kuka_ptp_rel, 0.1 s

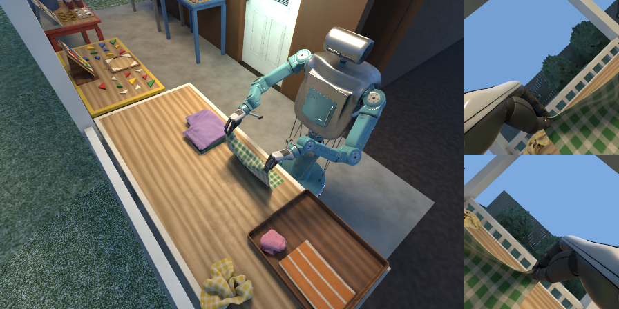R joints 55 27 -46 91 7 -49 45, 689 -147 1039, 58 9 -81, 80 12 59, 0, tips 14 42 125, 22 48 125, 4 51 126. L joints 48 20 -32 92 7 -51 31, 686 154 1040, 58 -8 -81, -80 12 -59, 0, tips 12 -38 124, 19 -49 125, 4 -48 125. Torso joints 329. Base. Camera 1256 581 1970, -41 -49 -77, -80 60 4

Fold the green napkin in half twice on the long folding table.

R: PTP_REL {A1 0.09, A2 -1.32, A3 -0.05, A4 -3.40, A5 -1.66, A6 2.88, A7 0.10}
L: PTP_REL {A1 0.27, A2 -0.97, A3 -0.10, A4 -3.45, A5 -1.11, A6 3.35, A7 0.03}
